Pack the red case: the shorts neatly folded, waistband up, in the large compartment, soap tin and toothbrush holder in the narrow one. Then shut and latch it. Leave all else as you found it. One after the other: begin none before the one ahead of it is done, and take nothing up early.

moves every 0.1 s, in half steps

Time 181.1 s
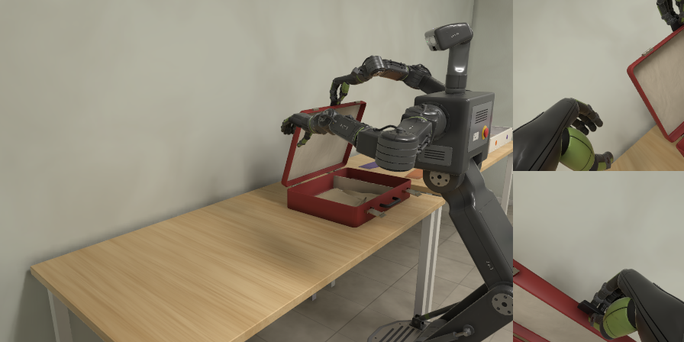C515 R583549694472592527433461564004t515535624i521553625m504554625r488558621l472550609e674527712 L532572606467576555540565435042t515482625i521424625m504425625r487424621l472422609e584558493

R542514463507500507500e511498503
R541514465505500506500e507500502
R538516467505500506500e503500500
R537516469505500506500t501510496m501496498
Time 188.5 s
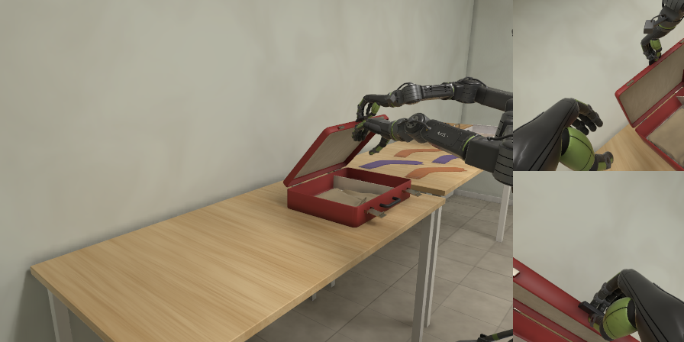C515 R607564672457581541442441556004t515534624i521553625m504553625r488558621l472550609e711540672 L585572571467576555539565435042t515482625i521424625m504425625r487424621l472422609e637559458

R545552458504500504500t504512497i500497500
R544556459503500503500
R542558461504500504500
R540560463504500504500
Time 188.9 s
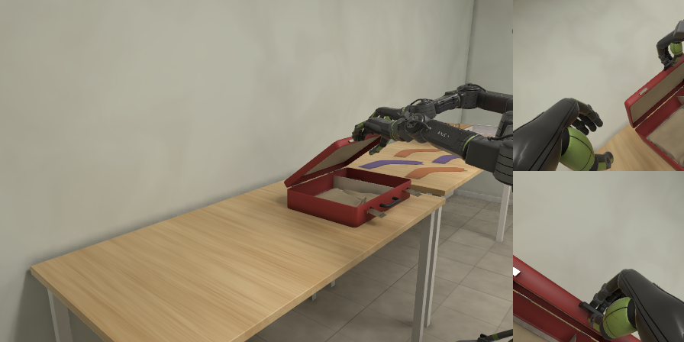C515 R616576663454577543444437554004t516534624i521553626m504553625r488558621l472550609e713546675 L586572571467576555539565435042t515482625i521424625m504425625r487424621l472422609e637558458

R537562466503500503500e500528503
R534564469503500503500
R532566470503500503500
R529568473504502504500
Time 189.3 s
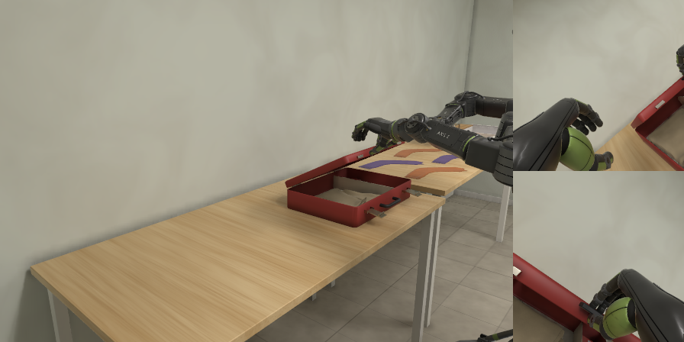C515 R623590656452575546446434552005t516532625i521552625m504552625r488558621l472550609e713553675 L586572571467576555539565435042t515482625i521424625m504425625r487424621l472422609e636559458

R528570474504502504500e488542492
R525568477503500503500e490538493
R522566482501500504500e490542490
R519564485501500504500m500498500
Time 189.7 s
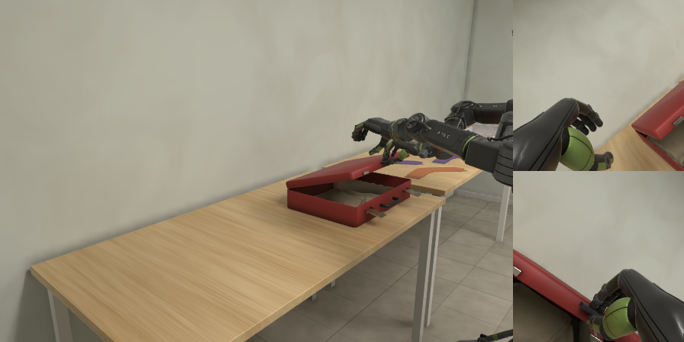C515 R628605652450572548448430550007t516530625i521552625m504553625r488558621l472550609e711563674 L585572571467576555539565435042t515482625i521424625m504425625r487424621l472422609e636559458

R515562486503500503500
R512558489503500503500
R512554492e495538486
R509548495500502503500e493528487
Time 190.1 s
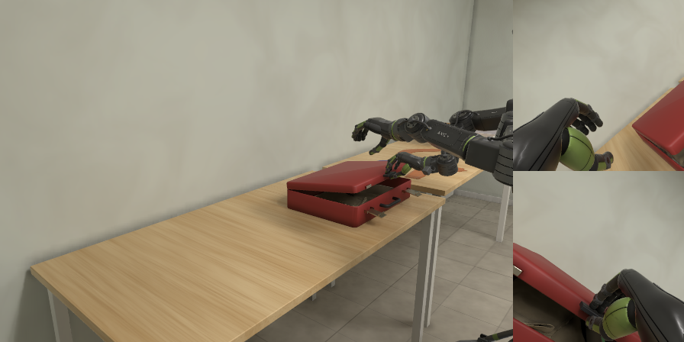C515 R630617649448569550450428548009t516528626i521552625m504554625r488558621l472550609e710572671 L586572571467576555539565435042t515482625i521424625m504425625r487424621l472422609e636559458

R507542496500502503500
R506536497i500500499
R504528499500500500500
R503522500
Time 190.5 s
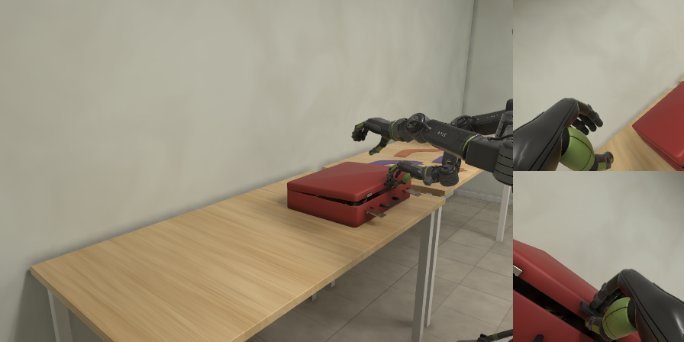C515 R631625648447568551451426546010t516527626i521552624m504554625r488558621l472550609e709577669 L586572571467576555539565435042t515482625i521424625m504425625r487424621l472422609e636558458

R501514501499500501500
hold
R500500503
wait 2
R501504501
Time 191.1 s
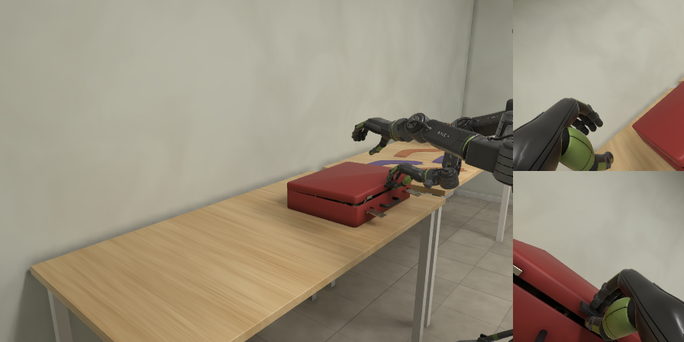C515 R631626648447567551451426546010t516527626i521552624m504554625r488558621l472550609e709579668 L586572571467576555539565435042t515482625i521424625m504425625r487424621l472422609e636558458

R503508500499500501500t502519494
R503510500
R501508501e496504496
R501508501e494500497
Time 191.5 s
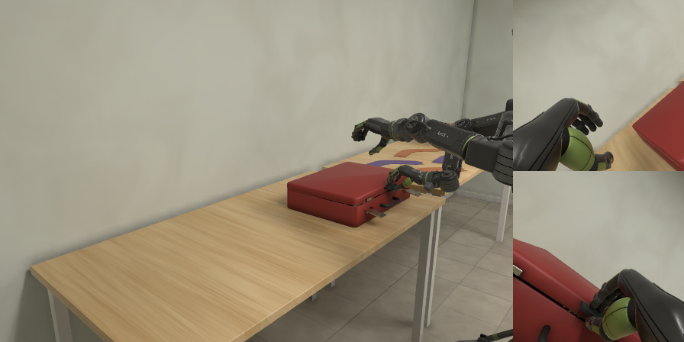C515 R631628648446566552452425546011t516527626i521552624m504554625r488558621l472550609e709581667 L585572571467576555539565435042t515482625i521424625m504425625r487424621l472422609e636558458

R501506501
R500504503
R500504503i499500500
hold
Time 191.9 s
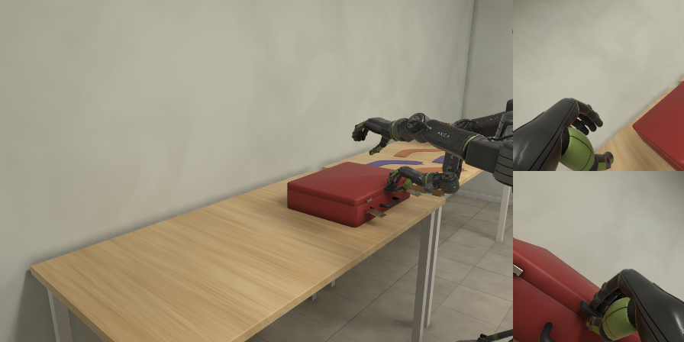C515 R632629648446566552452425546011t515528625i521553625m504556626r488558621l472550609e709581667 L586572571467576555539565435042t515482625i521424625m504425625r487424621l472422609e636559458

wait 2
R501500501t501509498m500498499
R503498500t501500500i501500500m500499500
Rt500497500i500502500m500502500r500502500l500502500
Rt500496500i500504500m500504500r500505500l500505500
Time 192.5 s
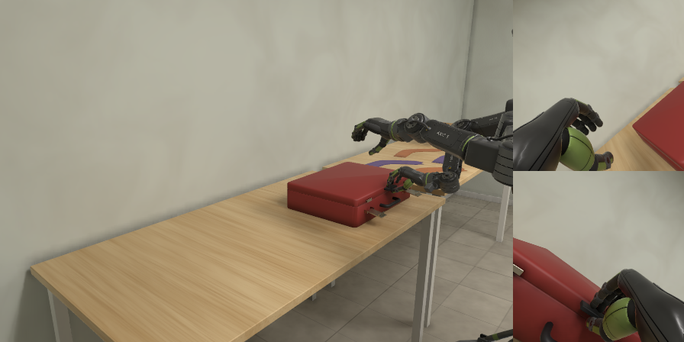C515 R632629648446567551452426546013t515527625i521554625m504556626r488558621l472551609e709581667 L585572571467576555539565435042t515482625i521424625m504425625r487424621l472422609e636559458

Rt500492499i500513500m500515500r500509500l500515500
R506498500t500483499i500520501m500523500r500521500l500528500
R510496496t500474499i500535500m501538498r500527501l500534500
R513496491t501472500i500538500m500536499r500529502l500532496e507512499
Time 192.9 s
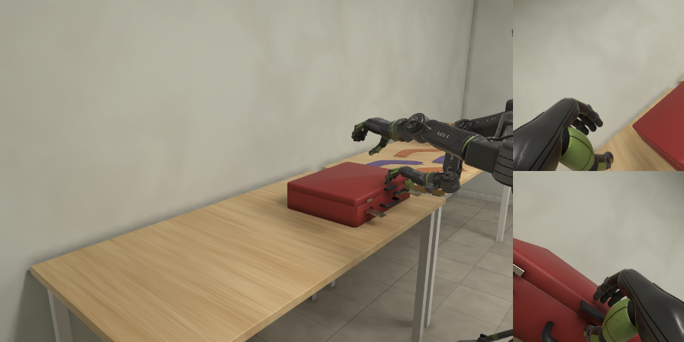C515 R632629647446567551452426546053t515510625i521577626m504580626r488579622l472579611e709581667 L585572571467576555540565435042t515482625i521424625m504425625r487424621l472422609e636559458

R520498484t501480499i500527499m500525500r500525500l499524493e514526498
R525498480t500487498m499513500r500517499l500514494e519534496
R528498477i500504499m500504500r500510498l501507496e521536494
R526498478l501504498e520534492
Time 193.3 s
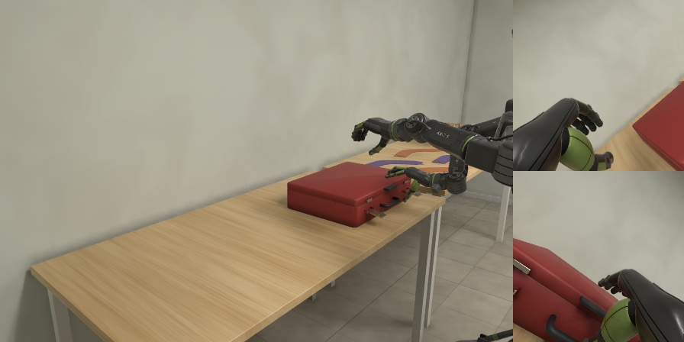C515 R637629643446567551451426547096t515489623i521603625m504606625r488605622l472602603e713588667 L585572571467576555539565435042t515482625i521424625m504425625r487424621l472422609e636558458

R516498488e512522495
hold
hold
hold
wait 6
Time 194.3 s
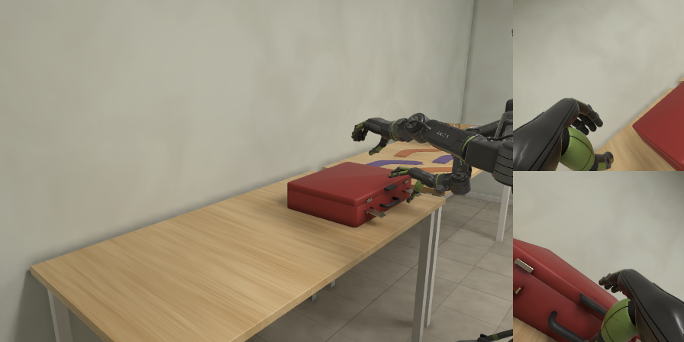C515 R639629641446567551452426547096t515488623i521606624m504606625r488607621l472604602e715590666 L585572571467576555539565435042t515482625i521424625m504425625r487424621l472422609e636559458

R513496502501500501500 L508512509501498501500t500511500i500490500m500489500r500489500l500490500
R521496505503500503500e518510505 L515526519503496503500t500523500i500478500m500477500r500478500l500482497
R525496509e528514507 L517532525504494504500t500528498i500472499m500475501r500475500l500479494
R525496512501500501500e531512510 L517532525504494504500t500521498m500480500r500482500
